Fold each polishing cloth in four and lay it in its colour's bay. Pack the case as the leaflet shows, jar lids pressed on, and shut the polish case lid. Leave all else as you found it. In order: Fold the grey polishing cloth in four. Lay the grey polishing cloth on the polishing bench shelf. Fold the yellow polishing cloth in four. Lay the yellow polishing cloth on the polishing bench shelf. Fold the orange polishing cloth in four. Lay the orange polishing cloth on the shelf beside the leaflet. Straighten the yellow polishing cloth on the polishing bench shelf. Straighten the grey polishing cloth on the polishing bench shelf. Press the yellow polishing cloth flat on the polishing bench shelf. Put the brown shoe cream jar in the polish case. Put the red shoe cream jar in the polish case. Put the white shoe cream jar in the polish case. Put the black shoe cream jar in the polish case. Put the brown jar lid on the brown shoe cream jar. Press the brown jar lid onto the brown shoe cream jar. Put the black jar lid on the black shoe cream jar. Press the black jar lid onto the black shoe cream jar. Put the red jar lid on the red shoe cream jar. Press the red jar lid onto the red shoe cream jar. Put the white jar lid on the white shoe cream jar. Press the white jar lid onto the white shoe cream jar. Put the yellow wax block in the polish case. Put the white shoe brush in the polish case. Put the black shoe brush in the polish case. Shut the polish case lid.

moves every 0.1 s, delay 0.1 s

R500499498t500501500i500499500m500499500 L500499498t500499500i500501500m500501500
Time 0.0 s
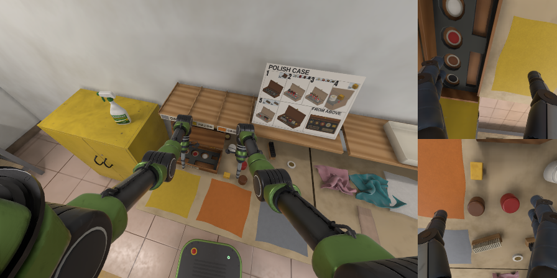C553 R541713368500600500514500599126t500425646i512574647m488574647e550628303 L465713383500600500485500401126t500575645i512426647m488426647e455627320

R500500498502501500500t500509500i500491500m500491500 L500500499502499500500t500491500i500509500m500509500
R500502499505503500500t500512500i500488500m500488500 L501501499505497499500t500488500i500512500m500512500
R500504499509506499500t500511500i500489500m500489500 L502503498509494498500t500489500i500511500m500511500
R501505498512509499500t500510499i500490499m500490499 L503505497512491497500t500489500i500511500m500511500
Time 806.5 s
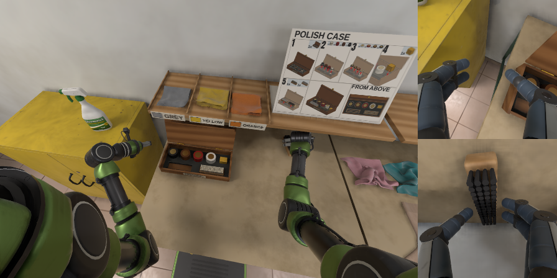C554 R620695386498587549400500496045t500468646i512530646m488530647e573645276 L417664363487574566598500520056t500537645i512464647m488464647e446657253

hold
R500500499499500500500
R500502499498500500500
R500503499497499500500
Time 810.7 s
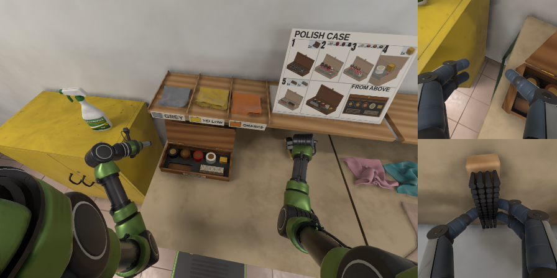C554 R620694379497587548400500495024t500480645i512521646m488521647e572648270 L417664363487574566598500520056t500537645i512464647m488464647e446657253

R501496455500498500500
R497494455500496500500
R493492457500494500500
R488489459499492500500
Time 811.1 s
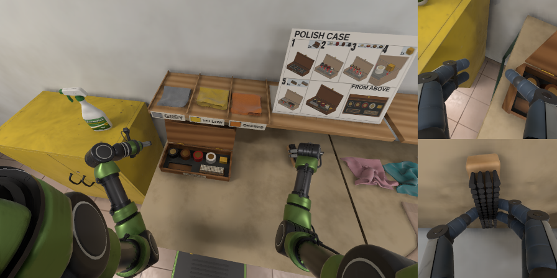C554 R620693365496587548400500493024t500480645i512521646m488521647e569653259 L417664363487574566598500520056t500537645i512464647m488464647e446657253

R484487461499490500500
R480486465499487500500
R477486468499485500500
R472486474499484500500
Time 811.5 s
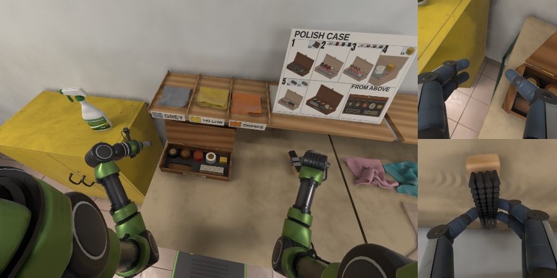C554 R616689353492588547402500483024t500480645i512521646m488521647e564656247 L417664363487574566598500520056t500537645i512464647m488464647e446657254

R469487478499483500500
R466489483499482500500
R463490486499481500500
R462490487500481500500
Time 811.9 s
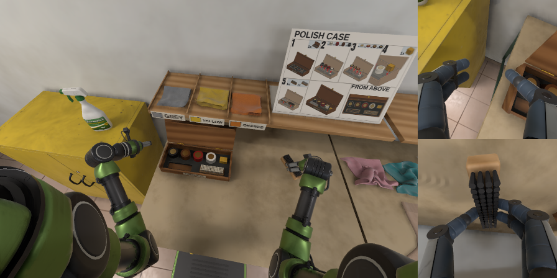C554 R606685345484588544406500465024t500480645i512521646m488521647e561657240 L417664363487574566598500520056t500537645i512464647m488464647e446657254

R462489488500481500500
R463489488500481500500
R463490489500481500500t500511497i500489497m500488496
R462490489499481500500
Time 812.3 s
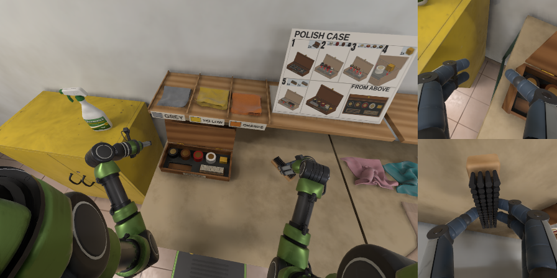C554 R594682342475589539416500446024t500480645i512521646m488521647e558657235 L417664363487574566598500520056t500537645i512464647m488464647e446657254

R462490490499481500500
R460490492500481500500
R459491494500482500500
R458493495500483500500
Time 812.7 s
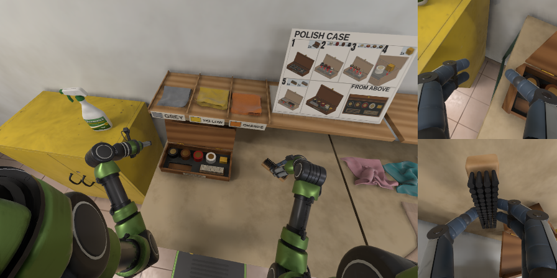C554 R581679339468589532429500430024t500479645i512520646m488520646e557657232 L417664363487574566598500520056t500537645i512464647m488464647e446657254

R457495496500483501500
R456497496500484501500
R456497497500484501500
R455497498500484500500
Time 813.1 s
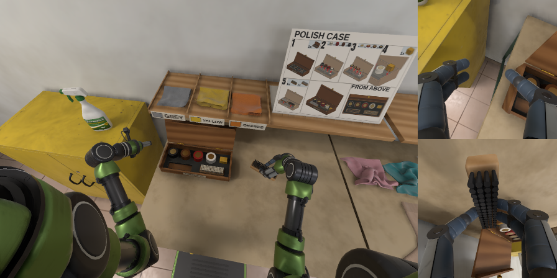C554 R567678337463589525444500417024t500479645i512520646m488520646e557657230 L417664364487574566598500520056t500537645i512464647m488464647e446657254

R454497499500484500500
R454497500500485500500
R455498501500486501500
R456499501500488501500
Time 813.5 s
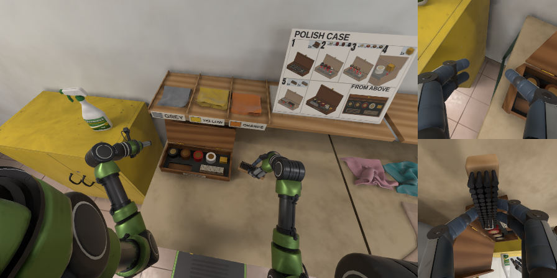C554 R554677337460589519457500410024t500479645i512520646m488520646e557657230 L417664364487574566598500520056t500537645i512464647m488464647e446657254

R456500502500490501500
R456500503500492501500
R455500505500493500500
R455500507500494500500
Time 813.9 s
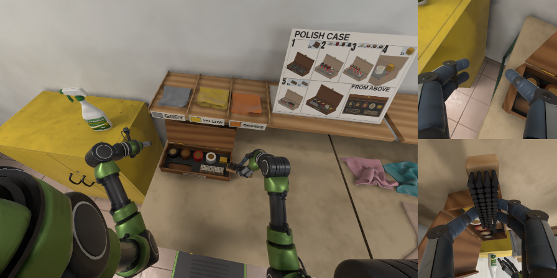C554 R538677338457589513470500404024t500479645i512520646m488520646e558657233 L417664363487574566598500520056t500537645i512464647m488464647e446657254

R455499508501495500500
R456500507500495501500
R457499507500495501500
R456500506500495501500
